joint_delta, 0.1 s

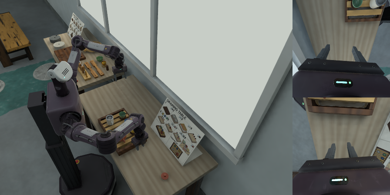R joints 118 51 -128 106 -70 13 28, 469 -272 142, 0 0 -100, 92 40 0, 38. L joints 148 46 -137 103 -82 35 -128, 465 294 314, 0 0 -100, -99 -14 0, 74. Torso joints 729. Base. Camera 268 -1129 1440, 20 70 -69, 96 -29 -1

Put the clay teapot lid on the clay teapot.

R500504467403508523400500 B500500500
